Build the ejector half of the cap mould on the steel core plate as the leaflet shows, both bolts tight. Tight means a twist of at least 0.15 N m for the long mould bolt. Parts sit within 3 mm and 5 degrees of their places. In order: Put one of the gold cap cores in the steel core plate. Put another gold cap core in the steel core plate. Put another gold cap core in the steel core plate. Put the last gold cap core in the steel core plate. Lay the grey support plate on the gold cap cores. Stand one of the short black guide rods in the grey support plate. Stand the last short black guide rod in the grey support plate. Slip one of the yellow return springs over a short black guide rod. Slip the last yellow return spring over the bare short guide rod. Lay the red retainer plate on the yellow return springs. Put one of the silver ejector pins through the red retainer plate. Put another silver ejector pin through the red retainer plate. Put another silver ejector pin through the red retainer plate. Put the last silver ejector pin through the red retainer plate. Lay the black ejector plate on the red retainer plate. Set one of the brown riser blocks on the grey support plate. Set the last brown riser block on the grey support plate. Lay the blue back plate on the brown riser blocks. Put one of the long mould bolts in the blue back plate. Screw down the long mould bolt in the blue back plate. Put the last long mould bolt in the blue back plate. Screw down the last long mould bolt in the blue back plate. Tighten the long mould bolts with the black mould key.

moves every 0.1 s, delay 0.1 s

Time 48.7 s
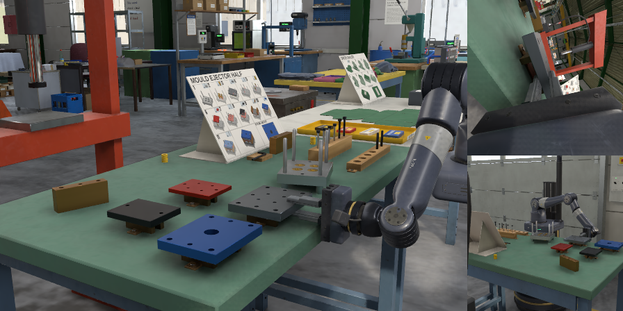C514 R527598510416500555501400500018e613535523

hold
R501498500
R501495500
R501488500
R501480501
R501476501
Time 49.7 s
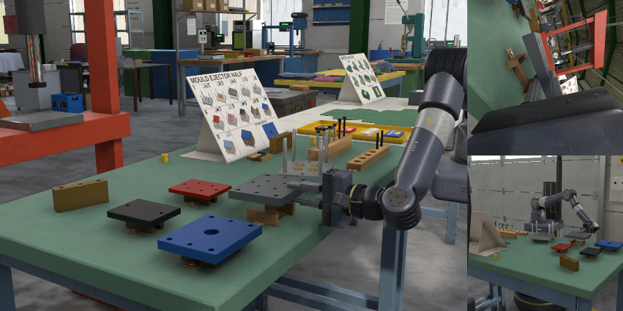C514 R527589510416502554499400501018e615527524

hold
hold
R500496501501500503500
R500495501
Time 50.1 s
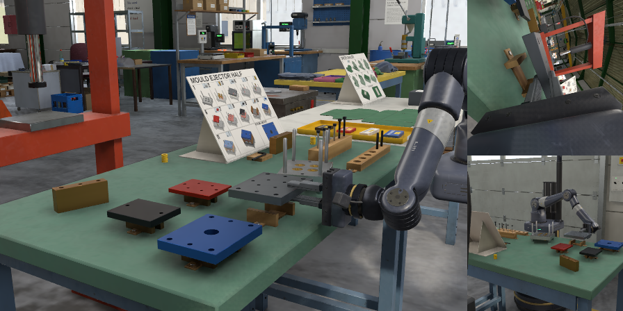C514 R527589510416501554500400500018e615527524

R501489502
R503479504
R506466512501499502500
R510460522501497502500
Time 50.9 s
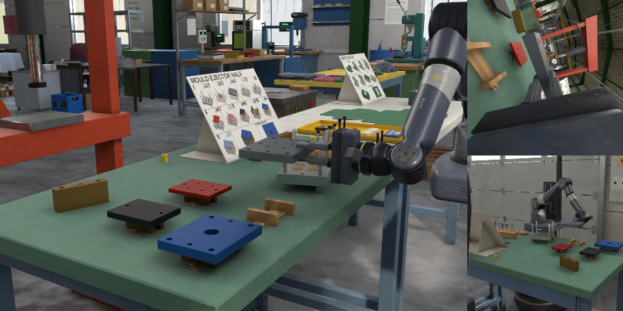C514 R534569525412499548501400500018e619503534

R520483546501496502500
R520485546501496502500
R521487547501495502500
R521489547501495502500
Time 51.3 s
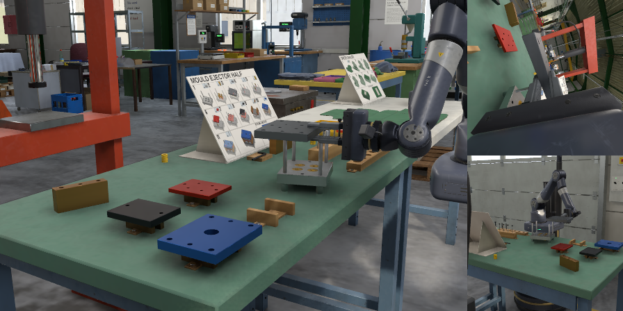C514 R543563544409499541501400500018e624488546

R522492549501495502500
R521495549501496502500
R520502546501496502500
R518508541500496502500
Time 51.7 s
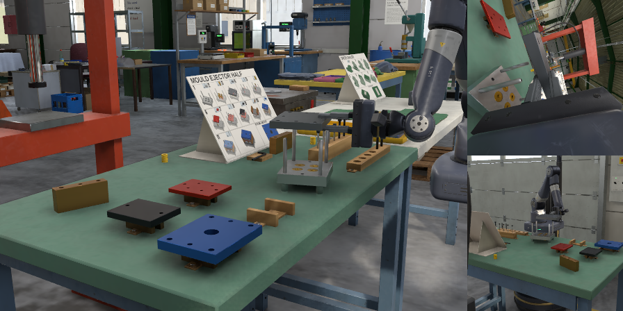C514 R552561564405499532501400500018e626480558

R512513527500498502500
R507514514
R502508504501500502500
hold
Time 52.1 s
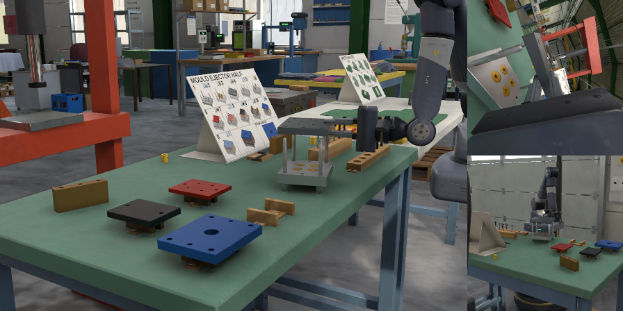C514 R556567574404500529501400500018e620482561

hold
hold
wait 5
R500499500
R500501500
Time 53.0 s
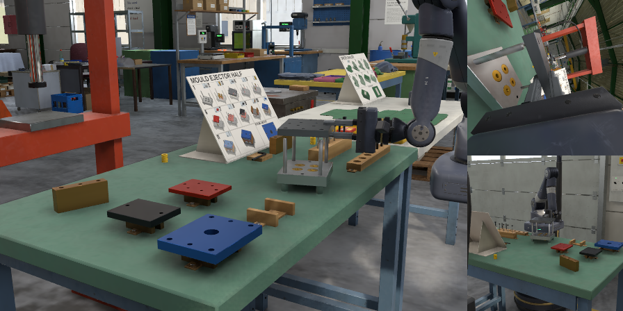C514 R556568574404500529500400500018e619483561

R501503500
R501503500
R501504501
R501503501
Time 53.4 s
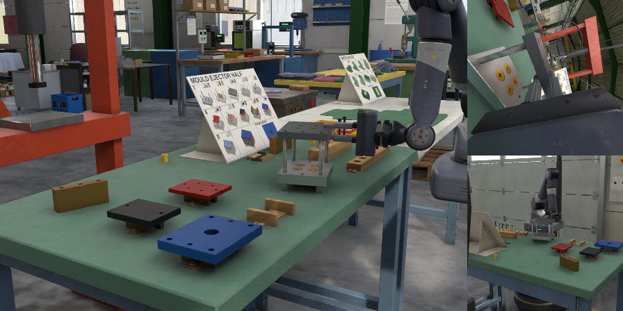C514 R556570574404500529500400500018e617485560

R501501500
hold
hold
hold
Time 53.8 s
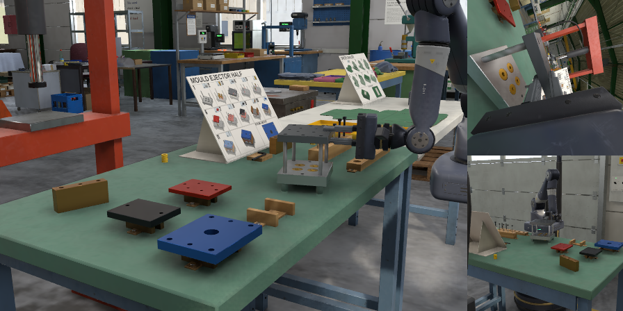C514 R556572574404500529500400500018e616487559

R500505501
R500514501
R501522501
R501524501
R501521501
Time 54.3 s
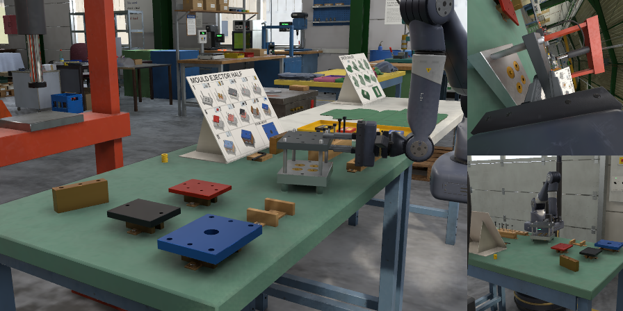C514 R556578574404499529501400500018e610493556

R501517501
R501510500
R501505500
R501500501
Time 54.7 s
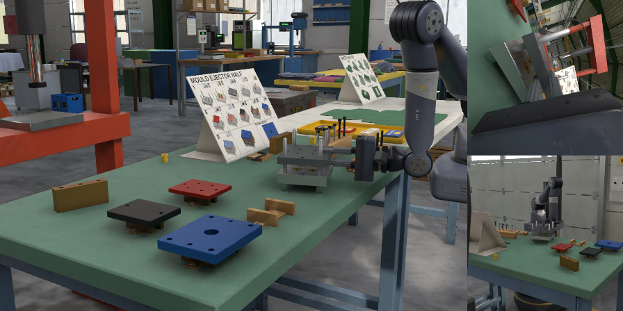C514 R556587574404500529500400500018e605502553

hold
hold
R501497500
R501498500500500501514
R501498500500500501510
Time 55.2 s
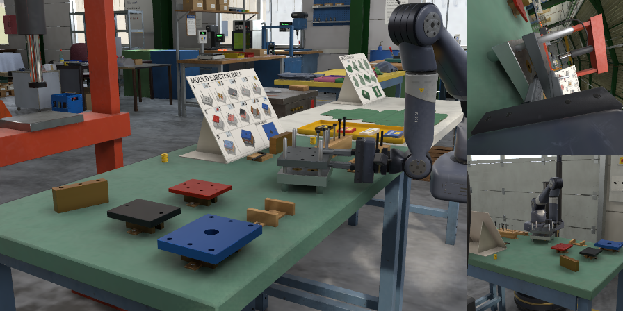C514 R556588574404500529500400500018e604503553

hold
hold
hold
hold
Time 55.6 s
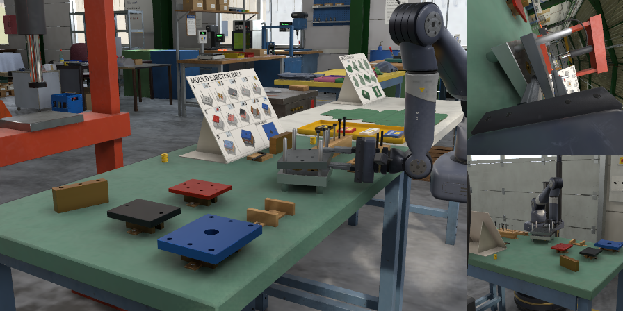C514 R556587574404499529501400500028e604503553

hold
R500501501
R501502501
R504501500
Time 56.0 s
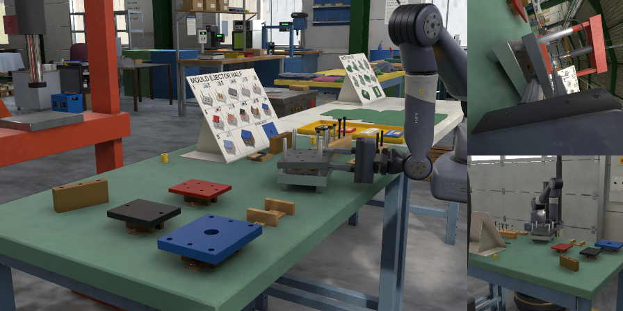C514 R556588574404499529501400500028e604503553

R508500498
R511499497
R513499497
R512499498
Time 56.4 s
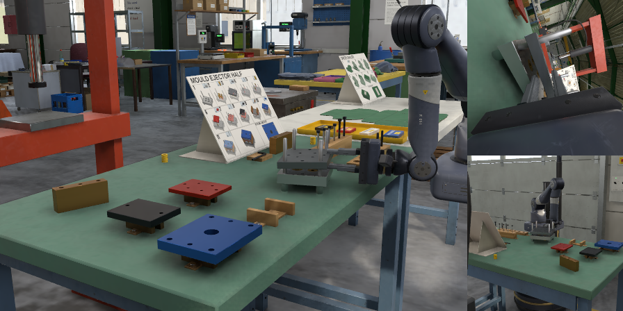C514 R560588573404499529501400500028e605504550

R510500499
R505500500
hold
hold
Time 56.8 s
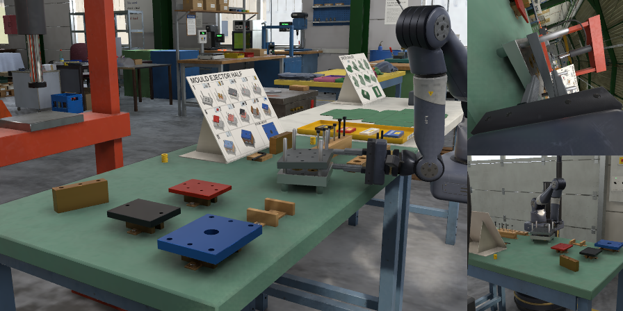C514 R563588572404499529501400500028e607505547

R501499500
R501498500
R501491501
R501484501
R501478501
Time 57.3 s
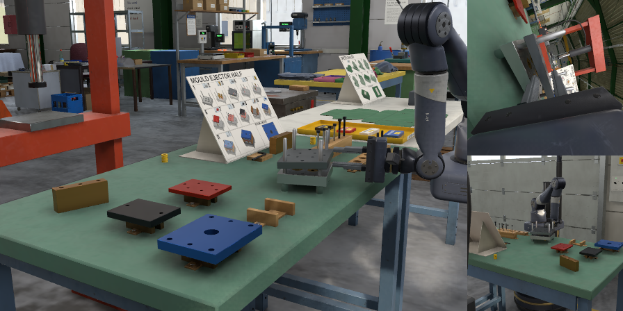C514 R563585572404499529501400500028e608503547

R499477501
R491484503
R485493505
R488502505
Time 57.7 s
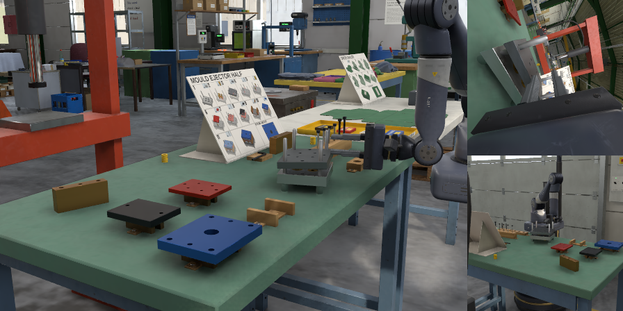C514 R560578573404499529501400500028e612494552

R494506503
R499510501
R500511501
R500513501
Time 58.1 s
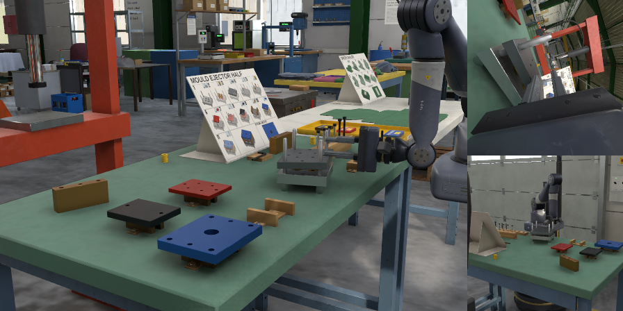C514 R558581574404499529501400500028e609496554

R501507501
R501503500
hold
hold
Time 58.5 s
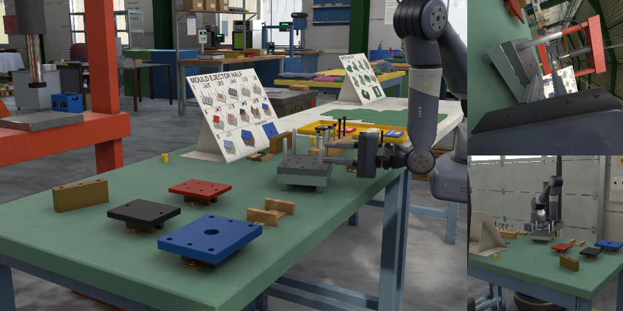C514 R558584574404499529501400500028e607500553

hold
R501499501
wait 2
R501498501
R501490501
R502480503498501499500
R507469511494504498500
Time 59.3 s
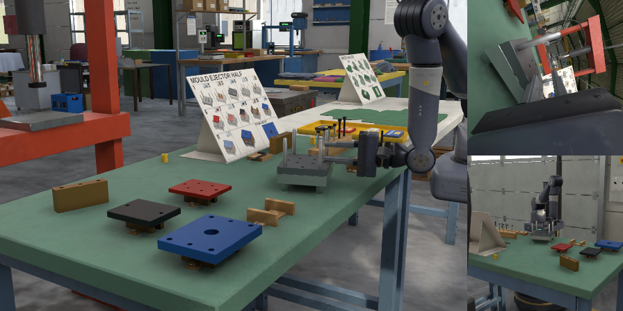C514 R558582574404499529501400500028e608498553

R512463521490508496503
R516470529487512495500
R519480533484514494495
R520489534483514493500
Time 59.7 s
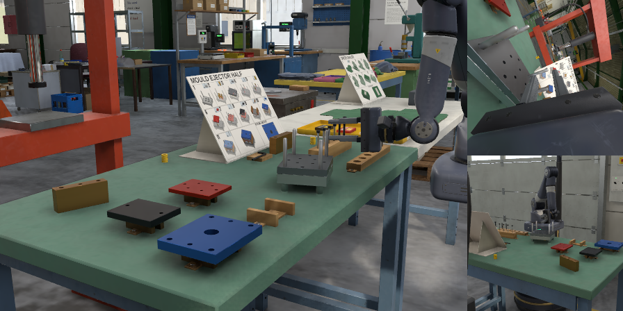C514 R562569581408508539497401513031e623479563

R520494534483514493500
R520497533484515494500
R521499534483515493500
R521501533483515493500
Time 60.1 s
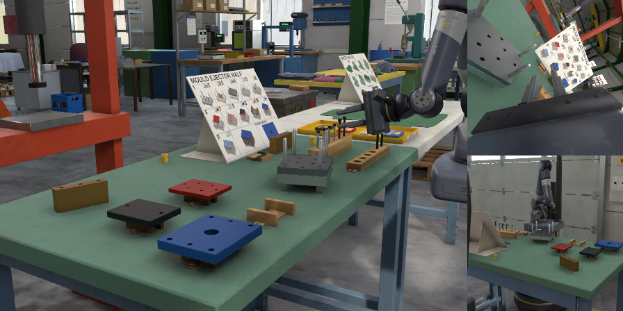C514 R571565596420528553494408539026e640467576

R521502533484515493500
R521504532483515493500
R522505531483514494500
R522505531483514494500
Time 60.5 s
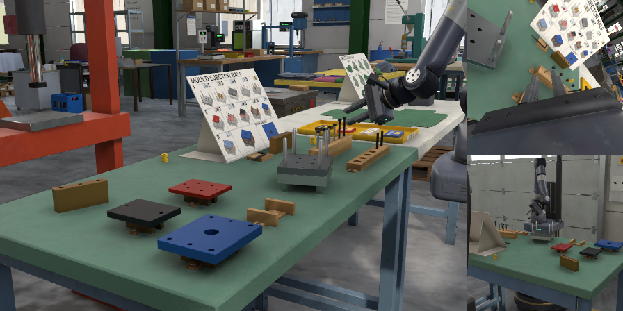C514 R580566610436550559496422562026e655462587

R521505530484514493500
R521505530484515493500
R522506530483515493500
R522507530483515493500
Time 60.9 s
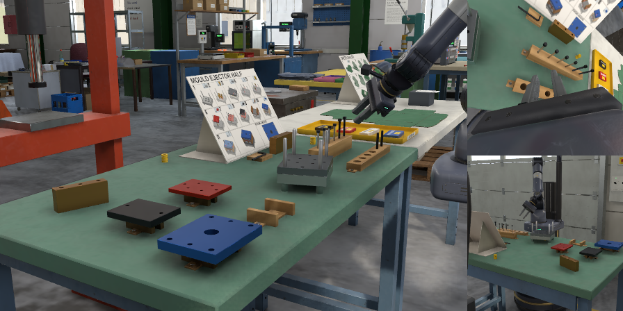C514 R589568623454569556505439579026e668460591

R521507529483514493500
R521507528483514493500
R521507527484514493500
R521507527484514493500
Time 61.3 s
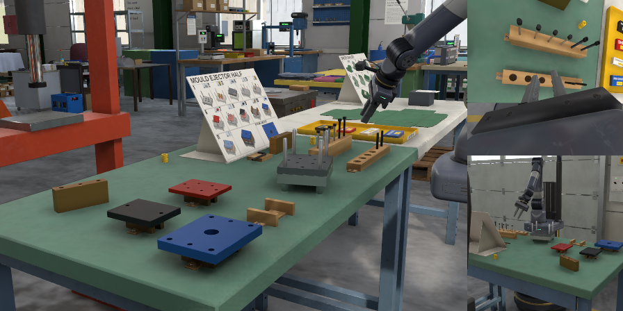C514 R599571636472586543519461590026e671460591

R521507527483514493500
R521509526483514493500
R520510526483514493500
R520512527483514493500
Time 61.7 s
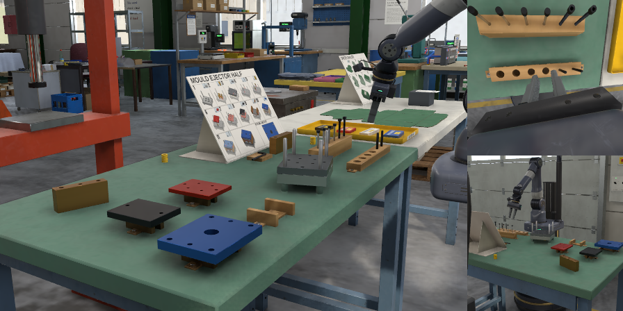C514 R608575647488596524535481592026e665461596

R519514525485513494500
R515516520489511495500
R509516512493507496500
R504510504
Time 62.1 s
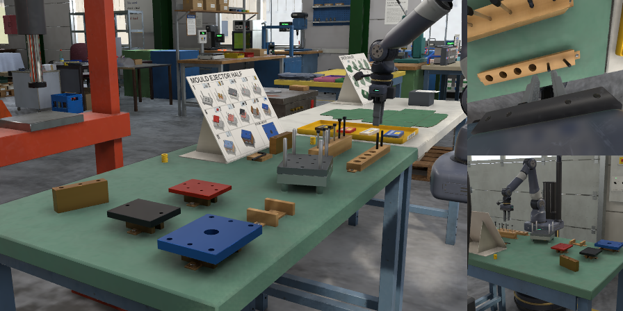C514 R616581658499600503552498586026e656463609

R502503501
hold
hold
hold
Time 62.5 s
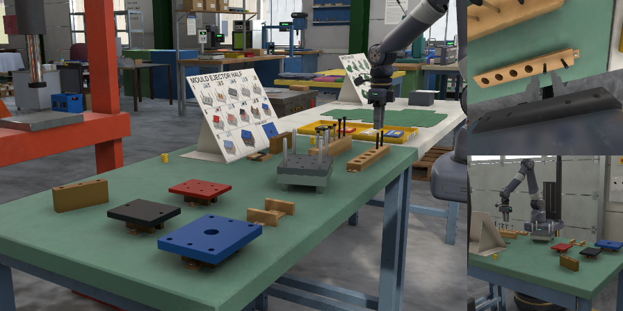C514 R617584659501600500554500584026e654464613

hold
R500500500
hold
R500501500
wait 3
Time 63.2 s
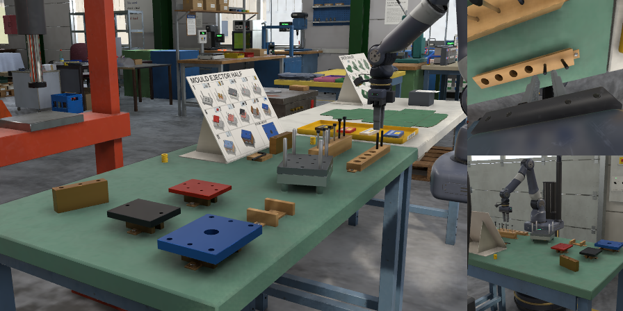C514 R617584659501600500553499585026e654464613

R500506500
R500512499
R501513499
R501511500
R501508500
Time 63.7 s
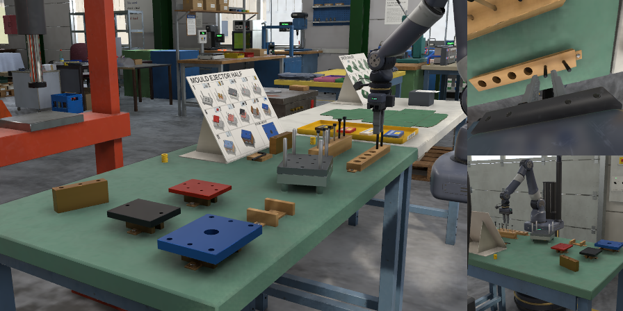C514 R617588659501600500553499585026e652465615

R500506500
R500503500
hold
R501501500
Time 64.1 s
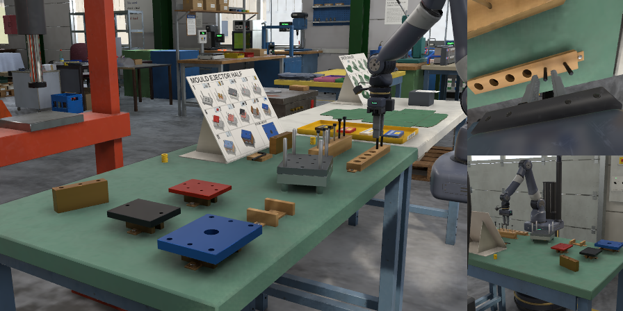C514 R617591659501600500553499585026e651466617

R501500500500500500474
hold
hold
hold
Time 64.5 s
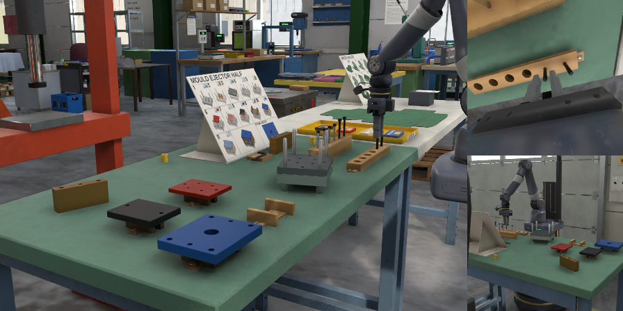C514 R617591659501600500553499585016e651466617

hold
hold
hold
R500496500
R500490500
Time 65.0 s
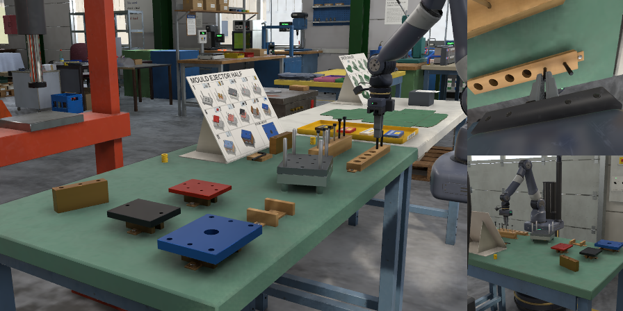C514 R617591659501600500553499585006e651466617

R501481499
R501474500
R501476500
R500482500
